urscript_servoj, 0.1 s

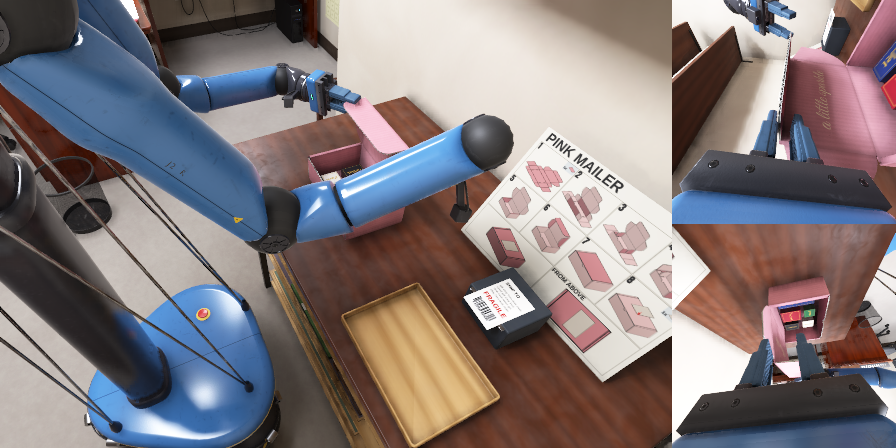R joints 13 26 88 39 -113 -84, 581 -201 237, 8 57 -81, -100 7 -5, 35. L joints 10 10 73 96 -72 -14, 593 97 220, 49 -87 6, 12 0 -99, 21. Torso joints 749. Base. Camera 172 -641 764, 30 58 -76, 90 -43 3
servoj([0.2312, 0.4503, 1.5422, 0.6753, -1.9649, -1.4707]) # right
rq_move(160) # right
servoj([0.1829, 0.1735, 1.2766, 1.6752, -1.2496, -0.2485]) # left
rq_move(198) # left
set_torso([0.749])
set_base([0.000, 0.000, 0.0000])

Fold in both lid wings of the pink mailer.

servoj([0.2316, 0.4510, 1.5409, 0.6756, -1.9649, -1.4712]) # right
servoj([0.1856, 0.1646, 1.3248, 1.6135, -1.2409, -0.1127]) # left
rq_move(146) # left
set_base([0.000, 0.000, -0.0001])
